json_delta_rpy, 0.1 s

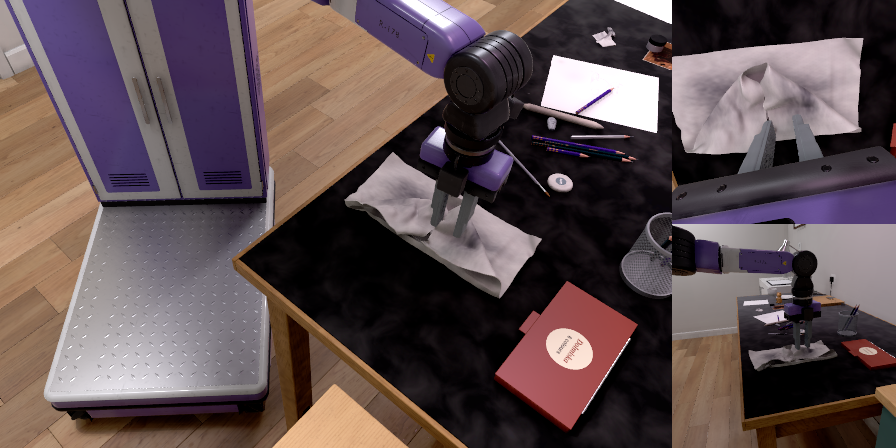R 395 581 805, -1 0 -100, 60 80 0, 26. Camera 920 382 1436, -64 4 -77, 5 100 1

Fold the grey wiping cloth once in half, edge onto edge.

{"arm": {"position": {"x": 0.5, "y": -0.1, "z": -0.1}, "rotation": {"roll": 0.0, "pitch": 0.0, "yaw": -0.1}}}
